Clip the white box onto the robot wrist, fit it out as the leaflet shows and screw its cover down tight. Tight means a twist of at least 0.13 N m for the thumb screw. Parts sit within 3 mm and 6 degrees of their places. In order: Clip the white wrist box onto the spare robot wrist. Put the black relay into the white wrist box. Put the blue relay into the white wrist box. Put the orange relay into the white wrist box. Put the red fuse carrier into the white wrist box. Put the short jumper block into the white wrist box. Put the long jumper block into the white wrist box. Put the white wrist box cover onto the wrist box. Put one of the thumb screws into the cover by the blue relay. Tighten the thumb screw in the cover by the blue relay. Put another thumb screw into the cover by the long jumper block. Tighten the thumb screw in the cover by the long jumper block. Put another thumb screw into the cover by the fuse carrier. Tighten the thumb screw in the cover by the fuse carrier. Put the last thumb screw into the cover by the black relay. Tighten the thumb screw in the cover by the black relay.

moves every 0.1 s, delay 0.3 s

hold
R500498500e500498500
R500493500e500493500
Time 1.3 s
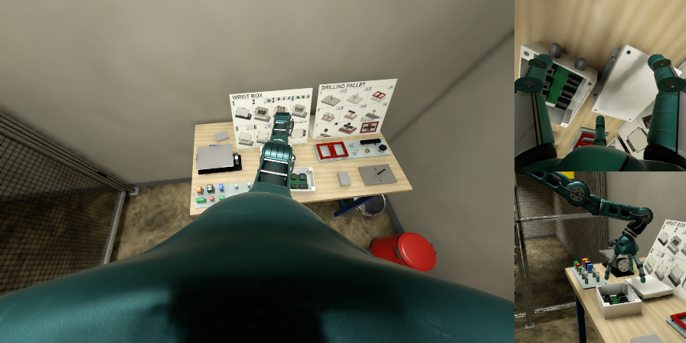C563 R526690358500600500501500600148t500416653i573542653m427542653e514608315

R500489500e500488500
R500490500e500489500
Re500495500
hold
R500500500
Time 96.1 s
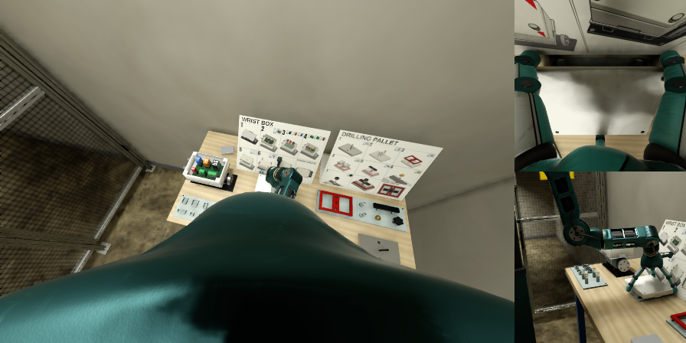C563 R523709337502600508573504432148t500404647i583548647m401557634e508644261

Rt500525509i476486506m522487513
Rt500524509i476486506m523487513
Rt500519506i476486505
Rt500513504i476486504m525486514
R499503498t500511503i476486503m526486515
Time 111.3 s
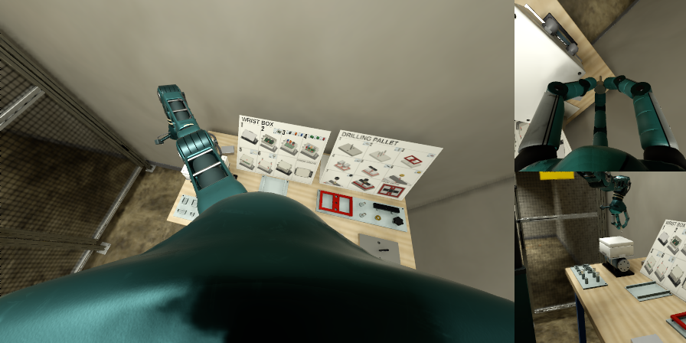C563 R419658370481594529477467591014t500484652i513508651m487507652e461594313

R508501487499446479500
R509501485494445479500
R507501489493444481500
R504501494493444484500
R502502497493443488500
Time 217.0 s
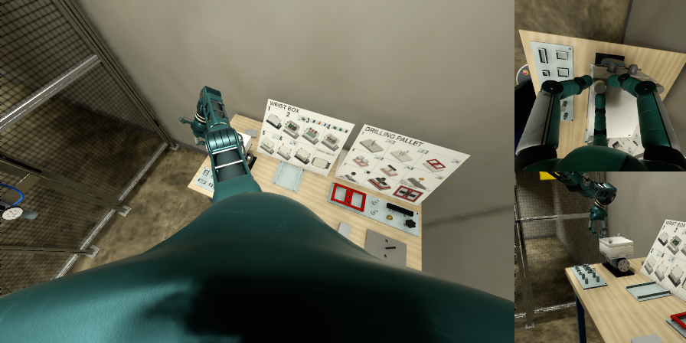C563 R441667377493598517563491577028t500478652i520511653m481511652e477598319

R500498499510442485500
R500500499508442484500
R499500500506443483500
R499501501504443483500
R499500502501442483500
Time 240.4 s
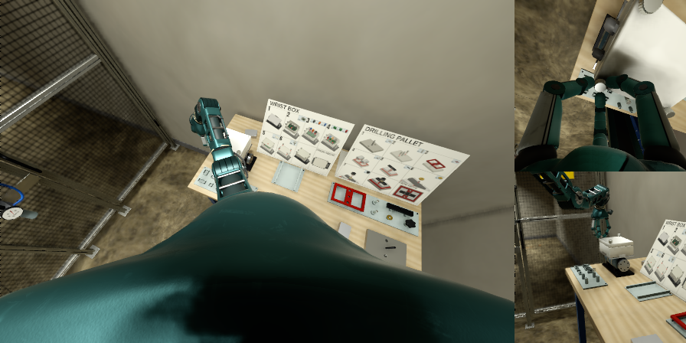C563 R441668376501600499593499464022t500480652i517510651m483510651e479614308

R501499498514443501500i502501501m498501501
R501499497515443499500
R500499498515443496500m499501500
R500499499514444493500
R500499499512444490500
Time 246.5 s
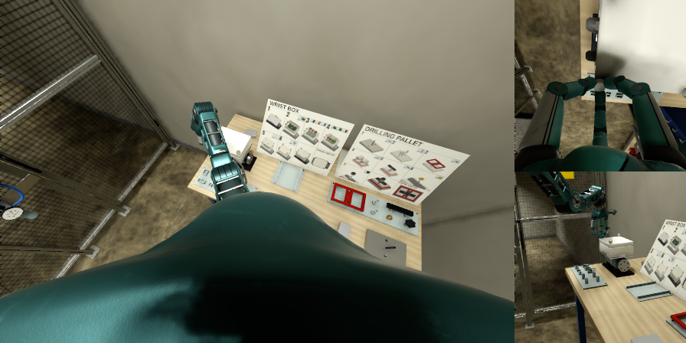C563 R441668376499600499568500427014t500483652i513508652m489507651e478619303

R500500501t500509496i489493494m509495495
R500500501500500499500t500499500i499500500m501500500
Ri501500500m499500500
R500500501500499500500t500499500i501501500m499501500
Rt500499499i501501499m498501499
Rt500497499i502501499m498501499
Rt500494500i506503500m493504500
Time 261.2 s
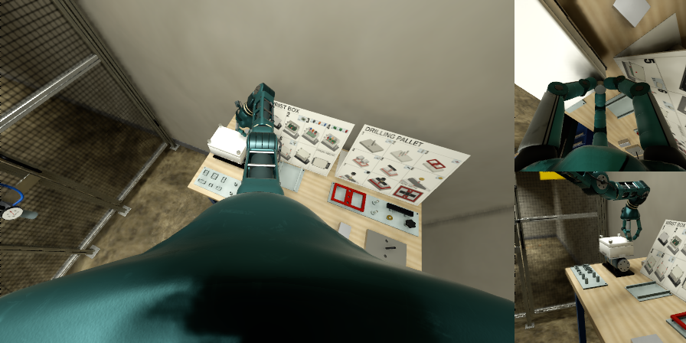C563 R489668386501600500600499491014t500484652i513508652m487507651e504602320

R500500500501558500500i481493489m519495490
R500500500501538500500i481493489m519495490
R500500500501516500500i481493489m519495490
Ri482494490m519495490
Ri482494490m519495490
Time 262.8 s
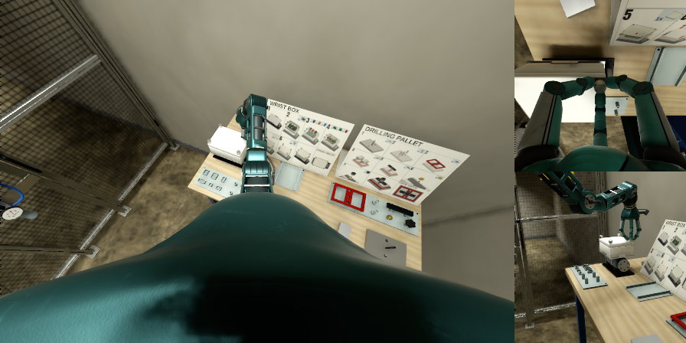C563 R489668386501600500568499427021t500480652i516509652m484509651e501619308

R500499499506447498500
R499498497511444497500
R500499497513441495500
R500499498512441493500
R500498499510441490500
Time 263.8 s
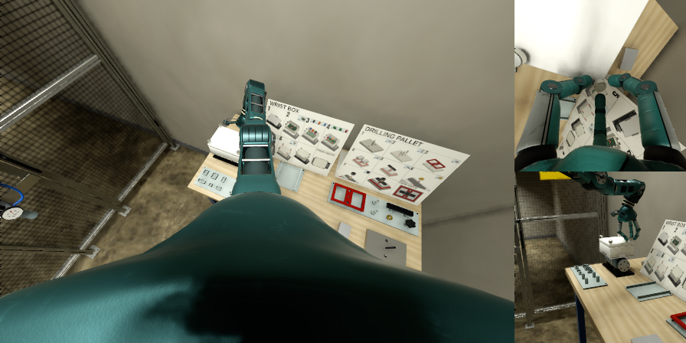C563 R489667386498597524533478592029t500477652i520512653m481511652e498597323

R500501501496441486500
R500501502493441487500
R500501503491441489500
R499501503488440491500
R499501502489443493500
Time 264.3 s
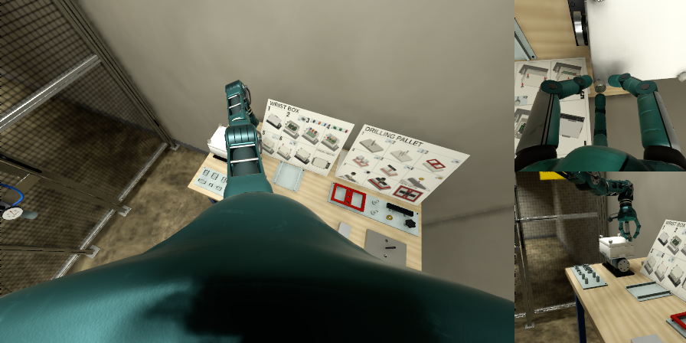C563 R489667386497598521433482572029t500477652i520512653m481511652e489597322

R500500501493448496500
R501501500497452498500
R501500500499449499500
R500500499499444500500
R500501499500440500500
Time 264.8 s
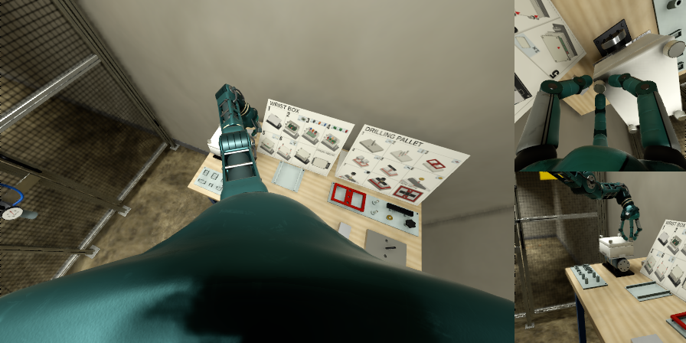C563 R489668386499600501402499482029t500477652i520512653m481511652e486603318

R501500500501442500500
R501500501501461500500
hold
R500500500
hold
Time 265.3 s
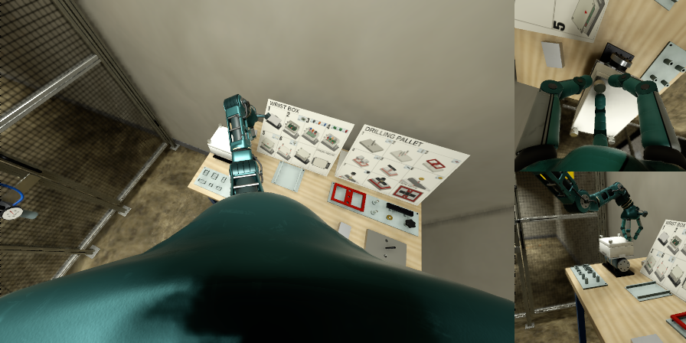C563 R488668386500600499461500408029t500477652i520512653m481511652e492620306

R500500500500500500500t500501501i498499500m501499501
Rt500504501i495497500m504498501
Rt500505500m504498500
Rt500506500i495497500m505497500
Rt500502499i499499499m502499499
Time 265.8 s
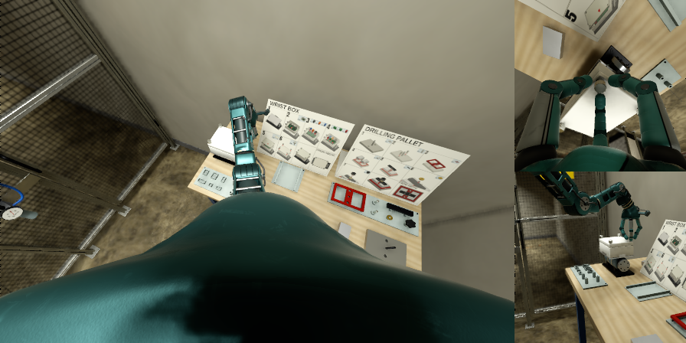C563 R489667386500600500474500403029t500477652i520511653m480511652e493621305

Rt500505498i494497497m506496497
Rt500509496i489494494m512493494
Rt500513494i483490491m517490491
R500500499500503500500i484491491
R500500499500521500500m515491491
R500500499500543500500
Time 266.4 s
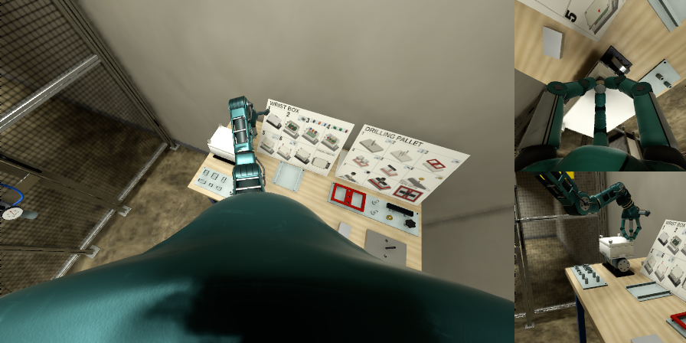C563 R489668386500600500474500403016t500484652i514508652m486508652e493621305

R500500499500557500500
R500500499500560500500
R499500499501558500500
R499500499502555501500
R500500498506555503500
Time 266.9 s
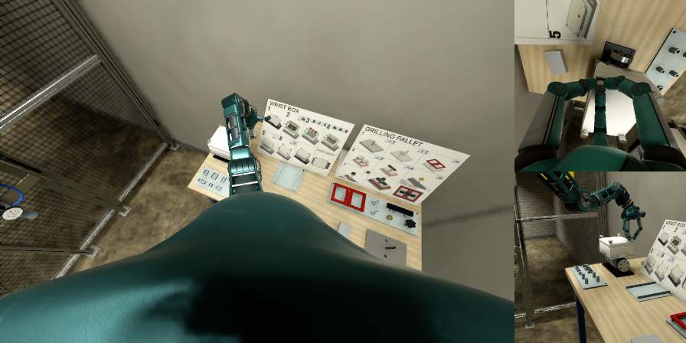C563 R489668386499600500431500428014t500485652i513508652m487508652e489616309

R500500498510557505500
R500500498512559507500
R500500498511560509500
R500500498509559512500
R500500499506559514500
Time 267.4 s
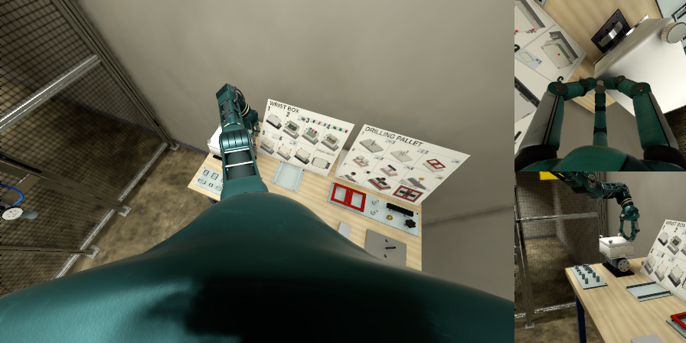C563 R489668386498600510402496521014t500485652i513508651m487508652e486599320

R500499500503559515500t500510495i486492492m517490489
R500499500501558515500
R500499501498558515500
R500500501496558515500
R500500502494559513500t500509496i484491490m516491490
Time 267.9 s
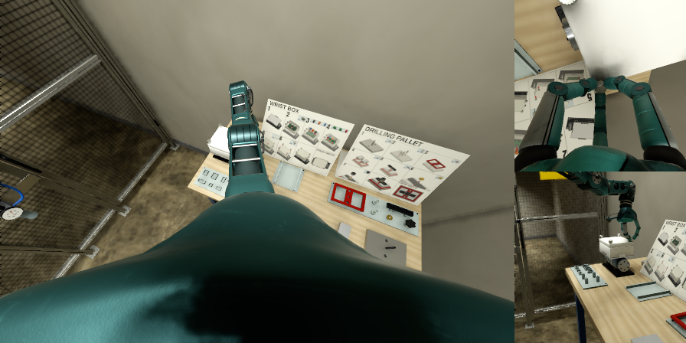C563 R489668386498597525472475593014t500486651i513508652m486508653e492596323

R500500502492559511500
R500500502489560509500
R500500502487560507500
R500500502488556505500
R500500501493551503500
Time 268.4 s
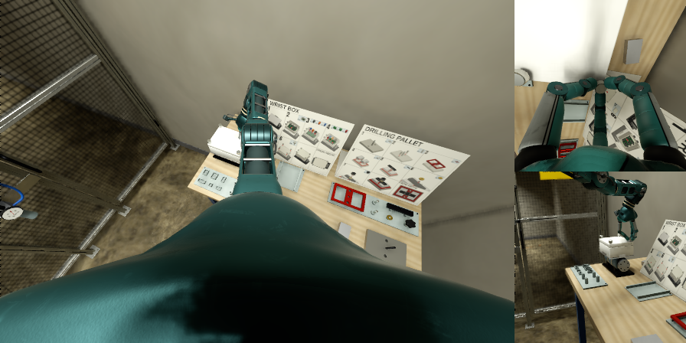C563 R489668386500598518571487569014t500485651i514508652m487508651e501597323

R500500500497547501500
R500500500499550500500i485492491m515492491
R500500499500556500500
R500500499501560500500
R500499499501558499500
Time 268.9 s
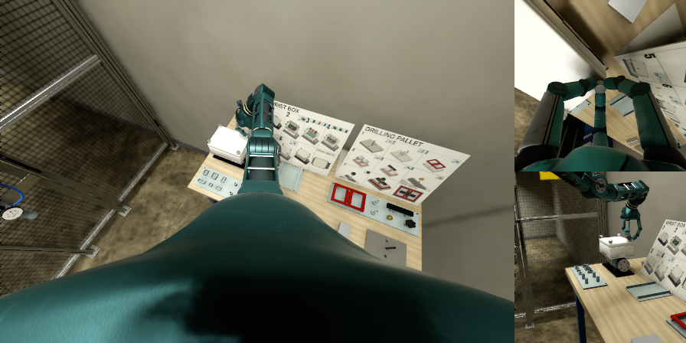C563 R489668386500600500598500482014t500485651i513508651m487508651e504607317

R500499499501539499500
R500499500501517499500
hold
hold
hold
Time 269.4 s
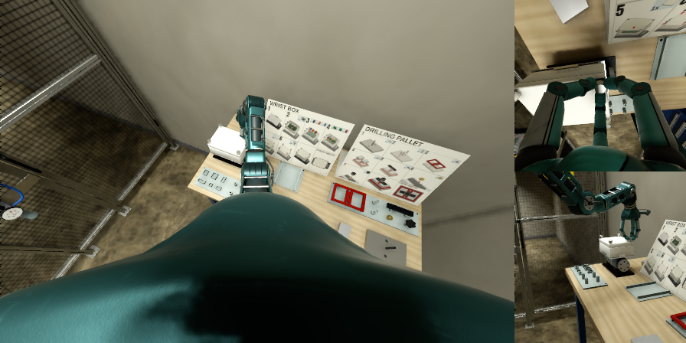C563 R489668386500600499545500411014t500485651i513508651m487508651e499621305

hold
R500499499
hold
R500498499
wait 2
Rt500506498i492496496m509495496
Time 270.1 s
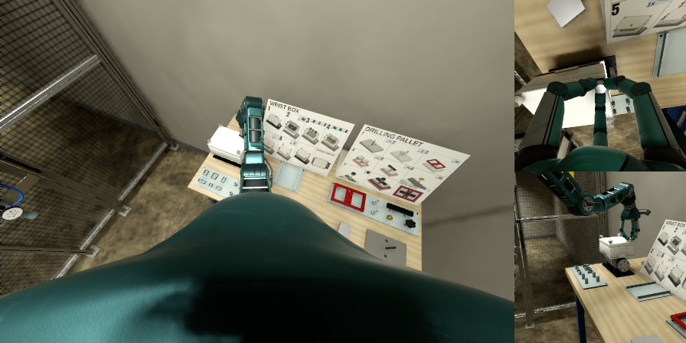C563 R489668386500600500542500409014t500485651i513508651m487508651e499621305

R500499499500499500500t500501500i499500500m501499500
Rt500499500i501500500m499500500
R500499499500495500500t500498500i501501500m499501500
R500500499500475500500t500498499i501501499m498501499
R501500499499454500500t500498499i502501499m498501499
R501500500499442501500t500497499i503502499m497502499
R501500501500440501500t500497500i502501500m497501500
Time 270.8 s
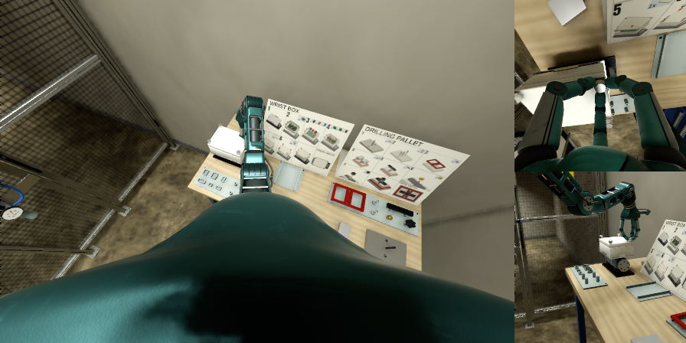C563 R489667386501600500548500412019t500482652i515509652m485509652e499621306

R500499501502441501500t500498500
R500499500504442500500t500499501i501501501m498501501
R499499499508441498500t500499501i502501501m498501501
R499499498512441496500
R499499497513441494500
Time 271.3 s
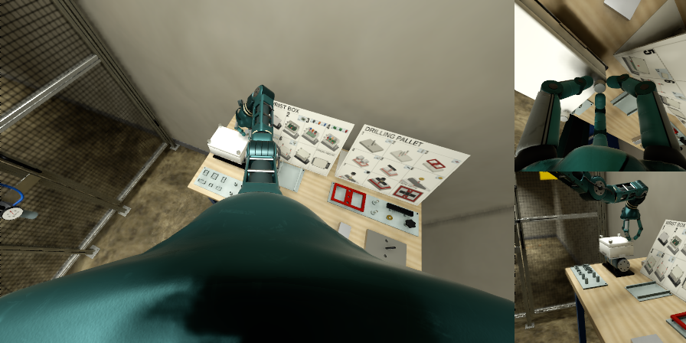C563 R489668386501600501600499494025t500478651i518510651m482510651e503608317

R500498498512440492500t500499500
R500498498509441489500
R499499499506442487500
R499499500503442486500
R499499500502441485500
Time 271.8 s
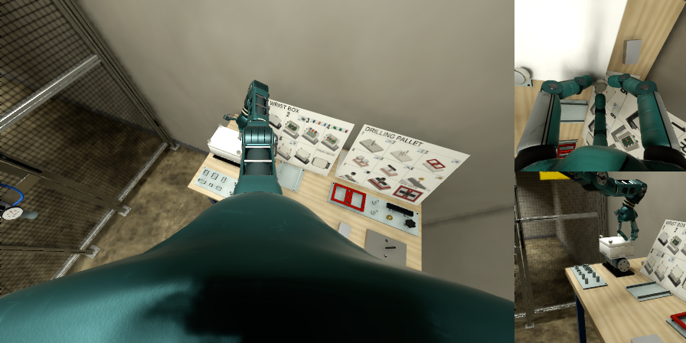C563 R489667386498598522554482582028t500477652i519511652m481511652e501598323

R499500500500441485500
R499502500498442485500
R500500502495441486500
R500501502492441487500
R500501503489440490500
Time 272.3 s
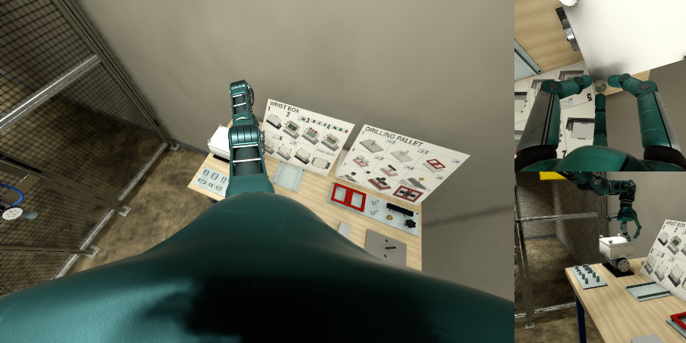C563 R489667386497597524452478585029t500477652i519511652m481511652e492597322

R499501503488441492500
R500500502491445495500
R500501501495451497500
R501501500498453498500
R500500500499448499500
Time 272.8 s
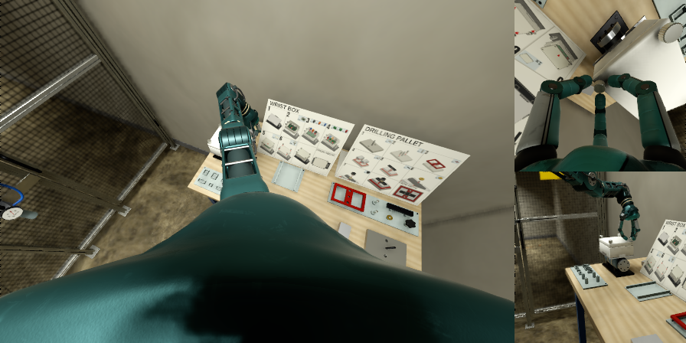C563 R489667386499600504400499501029t500477652i519511652m481511652e486598321

R500500499500443500500
R501500500500440501500
R502500500501447500500
R501500501501468500500
hold
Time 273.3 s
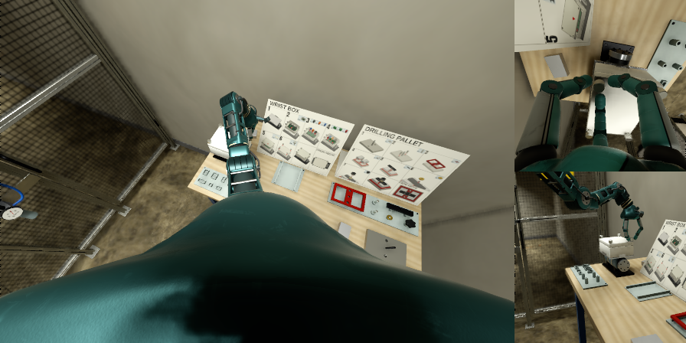C563 R488667386500600499440499420029t500477652i519511652m481511652e489616309

hold
hold
hold
hold
R501501499
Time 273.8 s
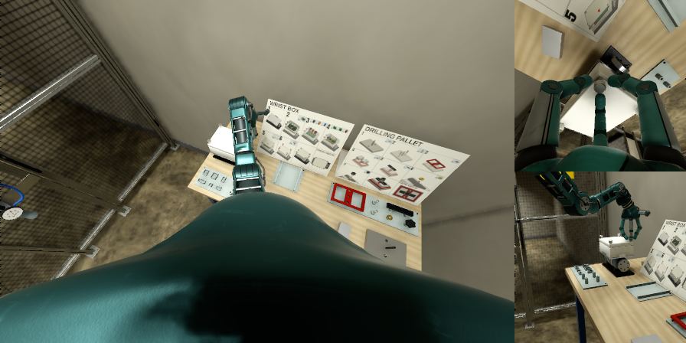C563 R489667386500600500475500403029t500477652i519511652m481511652e493621305

hold
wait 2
Rt500504500i497498500m503499500
Rt500505500m503498500
Rt500505500i496498500m504498500
Rt500505500i496498500m504498500
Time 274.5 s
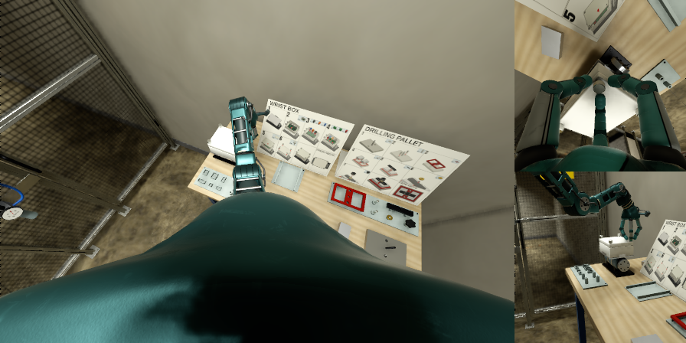C563 R489668386500600500474500403029t500477652i519511652m481511652e493621305

Rt500501500i496498500m504498500
Rt500501500i499500500m501500500
Rt500505497i495497497m505497497
Rt500510495i490494494m511494494
Rt500514493i486492491m515491491
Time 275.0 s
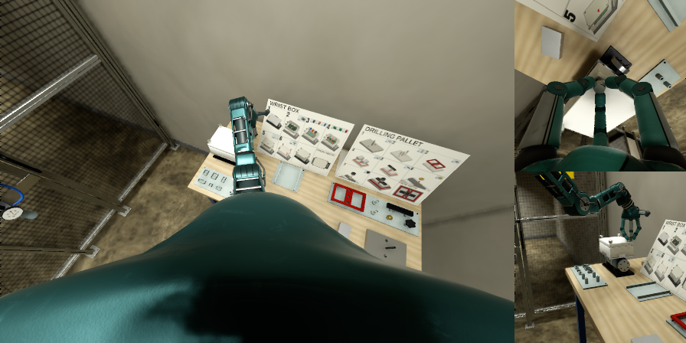C563 R489668386500600500474500403018t500482653i515508652m485509652e493621305

Rt500512495i488493493m513492493
R500499500500507500500t500508496i492495496m509495495
R500500500500528500500
R499500500500549500500
R499500500500559500500t500509496m509494495
R500500500500559500500t500510496i491494495m511493494
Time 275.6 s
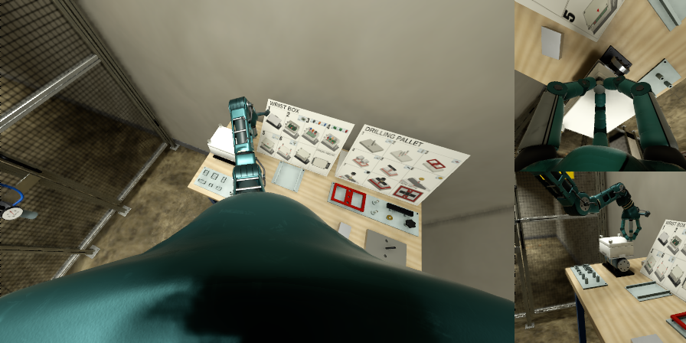C563 R489668386500600500471500404015t500483652i513507651m486508651e493621305

R500499500502556500500t500512495i489493494m512492493
R500499499503554500500i488492493m513492492
R500500499507556503500t500512494m513492492
R500500498512558506500m513491492
R501500497513560508500m513491492
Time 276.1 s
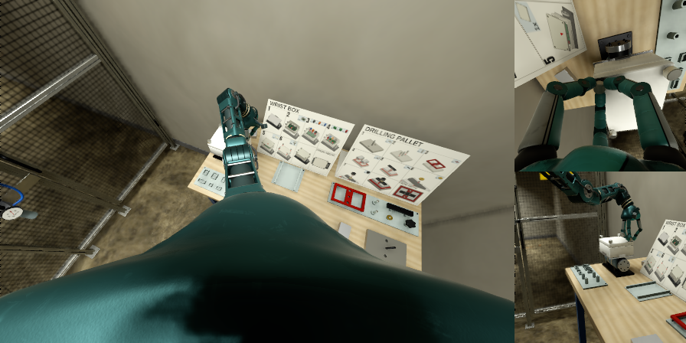C563 R489668386499600501405499468015t500483652i513507651m486508651e487608315

R501500498511560510500
R501499499507559513500t500510496i490494495m513491492
R501499499505559514500t500510495i488493493m515490490
R501499499503558515500m516490490
R501499500500558515500t500510496m516490490
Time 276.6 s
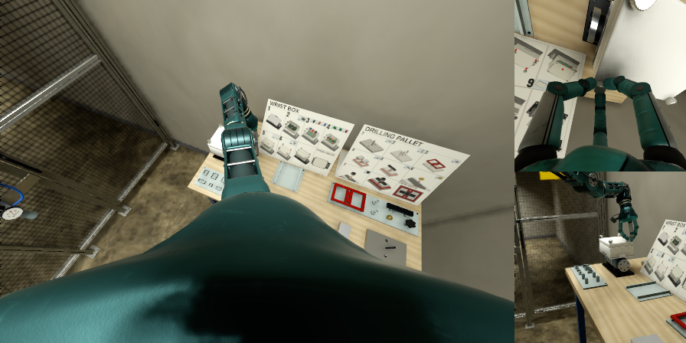C563 R489668386498598520424485563015t500485651i512507651m485508652e488598321

R501499500498558515500m516490490
R501499501495559515500
R501500501493559514500
R501500501491560512500
R501500501489560508500
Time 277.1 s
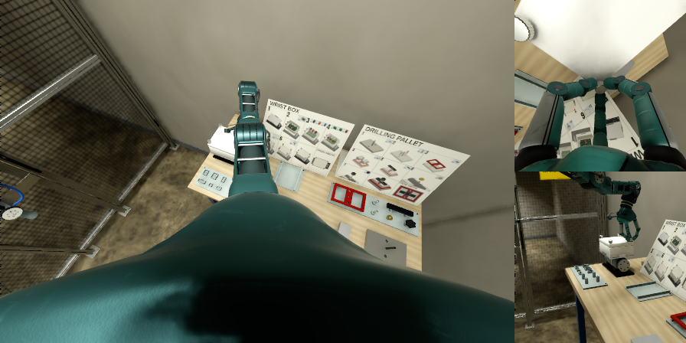C563 R489668386499597525520476595015t500485651i513508652m486508652e497597323

R501499502487560506500i486492492m514491492
R500500501490555504500
R500500500494549502500
R501500500498548501500
R501500499500553500500
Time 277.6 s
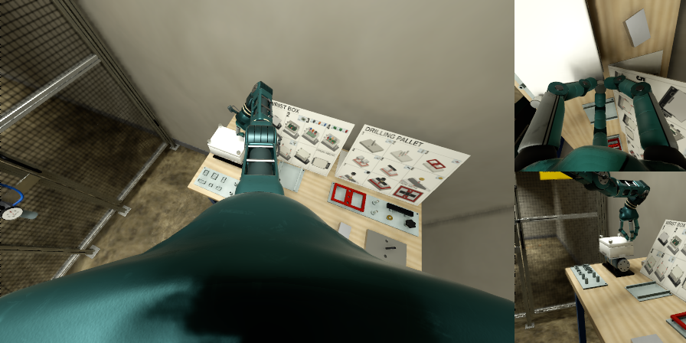C563 R489668386501600506596497529014t500485652i514508652m487508651e503598322

R501500499501558500500
R500500498501560500500
R500499499501554500500
R500499499501533500500
hold
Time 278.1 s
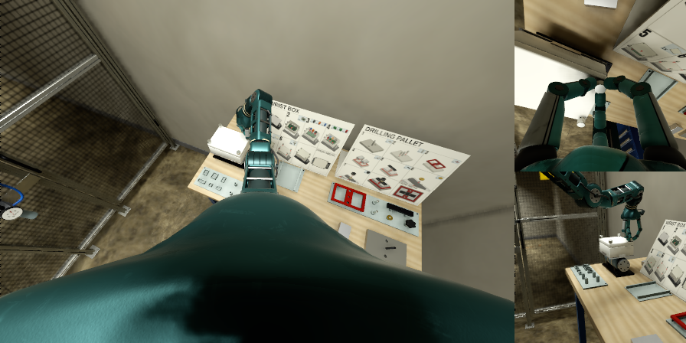C563 R489668386500600499581499441014t500485652i513508651m487508651e502616310

hold
R500499499500500500500
hold
hold
hold
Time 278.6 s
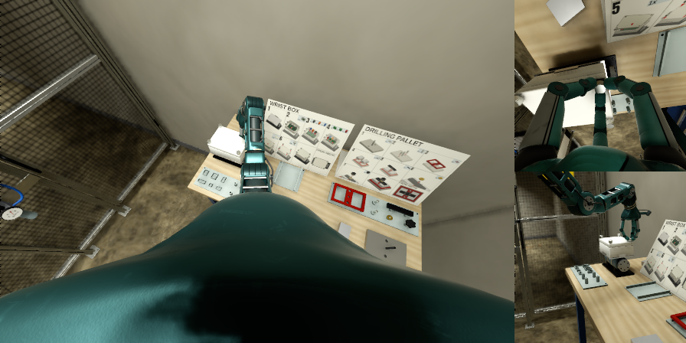C563 R489668386499600499542499409014t500485652i513508651m487508651e499621305

hold
R500499499501499499500t500505497i493496496m507496496
R500499499502499499500t500499500i499500500m501500500
R500500499502498499500i501500500m499500500
R500500499501494499500t500499500i501501500m499501500
R500500499500475499500t500499500i502501500m498501500
R501500500500454500500t500498500i502501500m497502500
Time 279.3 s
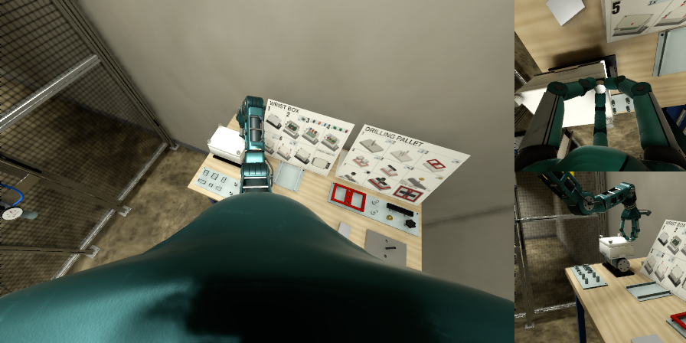C563 R489668386499600499542499409016t500484652i514508651m486508651e499621305

R501500501500443500500t500497499i503502499
R501499502501441500500t500497499i502501500
R500499501502442500500m498501500
R500499500503444500500i501501501
R500499499507443499500t500499501i502501501m498501501
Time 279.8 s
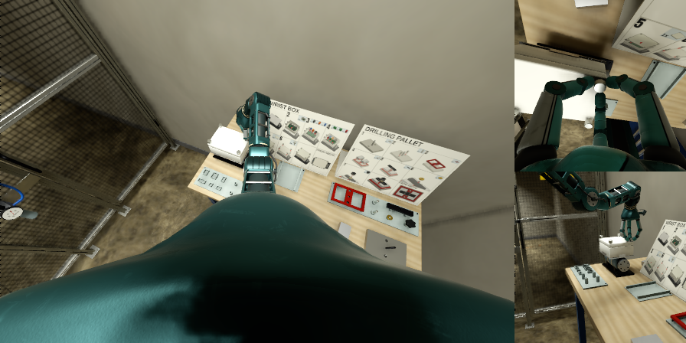C563 R489668386501600499583499445022t500480652i517510652m483510651e502616311

R500498499512441497500m498501501
R499499498513441495500
R499499498512441492500
R499498498509441489500
R499499498507441487500
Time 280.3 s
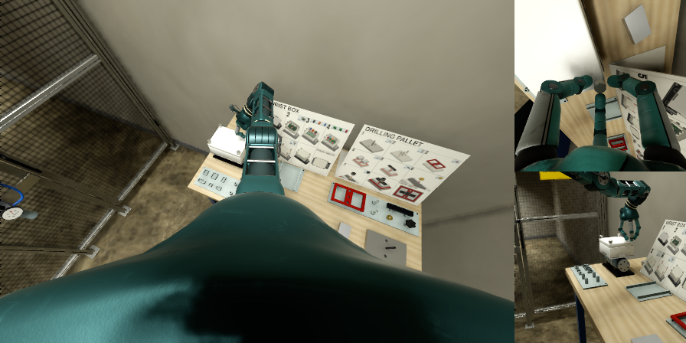C563 R489668386500599511590495543028t500477652i519511652m481511652e503598322

R499499500505442486500
R500500500502442485500
R500500500500442484500
R499500501498441485500
R499501501495441486500
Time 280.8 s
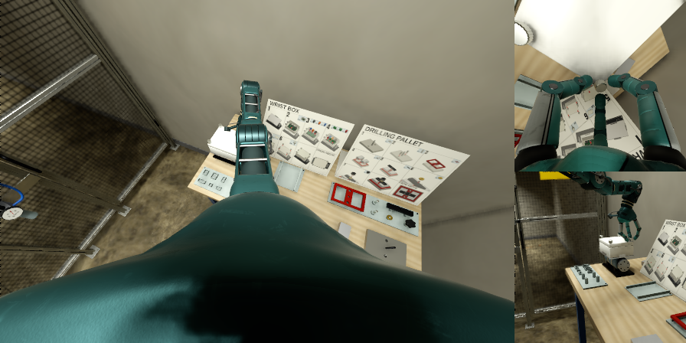C563 R489667386497597526506474596029t500477653i520511652m480511652e496597323

R500501502493441487500
R500501502490441489500
R500501503488440492500
R500500503490443494500
R500501502494448496500
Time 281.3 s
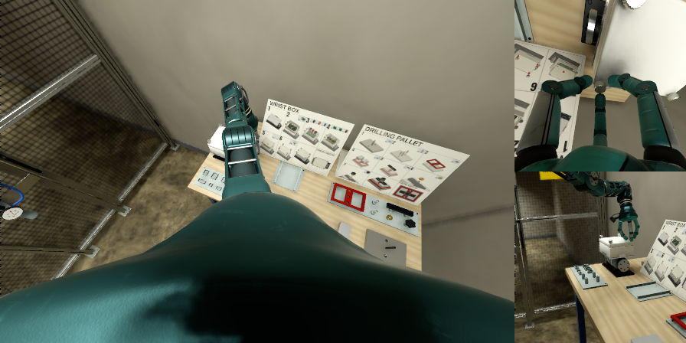C563 R489668386497599517415489552029t500477653i520511652m480511652e487598321

R500501500497450498500
R500500499499446500500
R501500499500442500500
R501500499500440500500
R501500500501449500500
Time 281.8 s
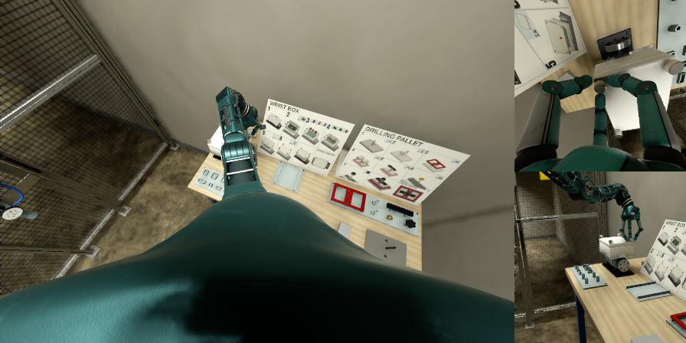C563 R489668386499600500409500459029t500477653i520511652m480511652e487609314

R501500501501471500500
hold
hold
hold
Rt500505500i496498500m504498500
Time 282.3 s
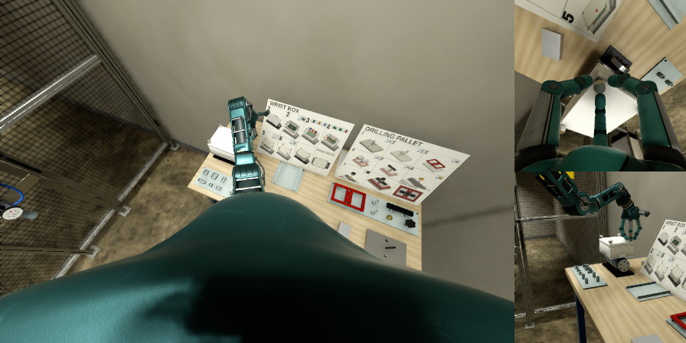C563 R489668386500600500473500404029t500477653i520511652m480511652e493621305

hold
Rt500505500i496498500m504498500
Rt500505500i496497500m504497500
Rt500501499i499499499m501499499
Rt500505497i494497497m506497497
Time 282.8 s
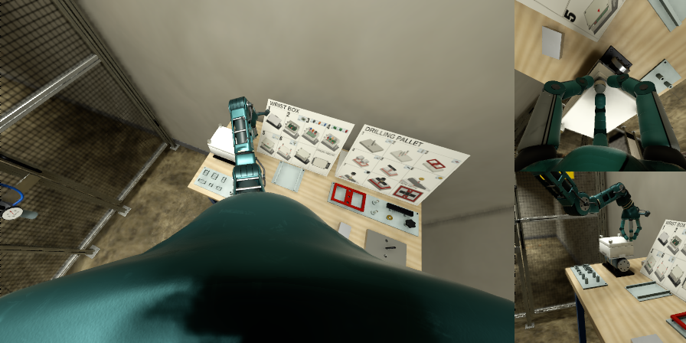C563 R489668386500600500474500403023t500481653i517510653m483510652e493621305

Rt500510495i489494493m512493493
Rt500513494i486492492m515491492
R500499499500508500500t500509496i491495495m510494495
R500499499500530500500t500508496i492495496m509495495
R499500499500550500500
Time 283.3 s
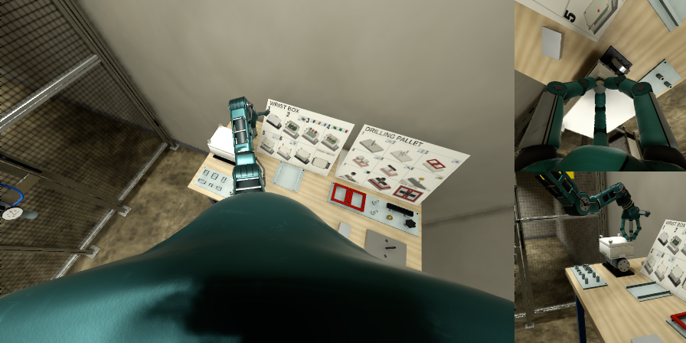C563 R489668386500600500474500404016t500483652i514508651m486508652e493621305

R499500499500559500500t500509496i491495495m511494494
R499499499500560500500t500511495i489494494m512493493
R500499499501557500500t500512494i488493493m513492492
R500499499503554501500
R500499498508556503500m514492492
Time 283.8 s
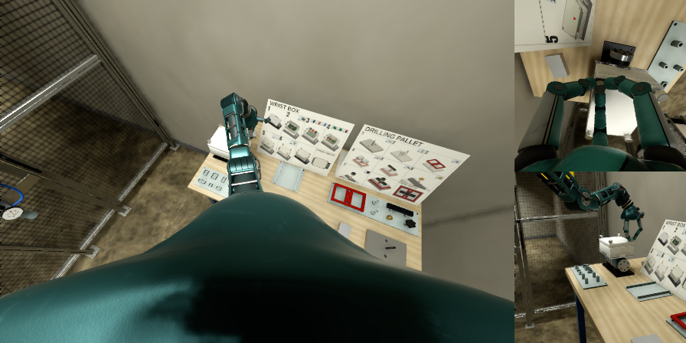C563 R489668386499600500425499434015t500484652i513508651m486508651e489615310

R500499498512559506500
R500499498512560508500
R500499498510559510500t500509496i491494495m512492493
R500499499507559512500t500510495i489494494m514491491
R500499499505559514500t500510495i489493494m515490490
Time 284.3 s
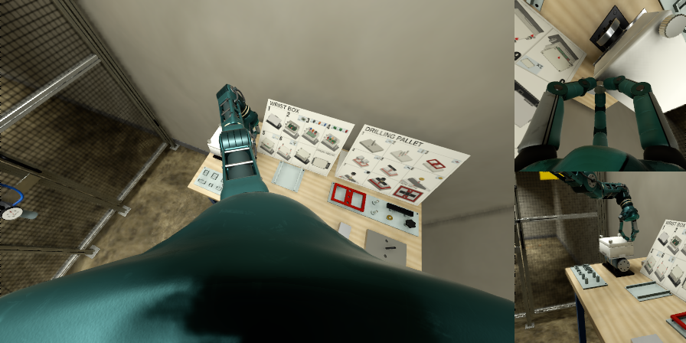C563 R489668386498599512404495529015t500484651i513507650m486508652e486599320

R501498499503558515500m516490490
R501498500500558516500m516490490
R501499501497558515500
R501499501495559514500t500509496i487492492
R501499501493559512500
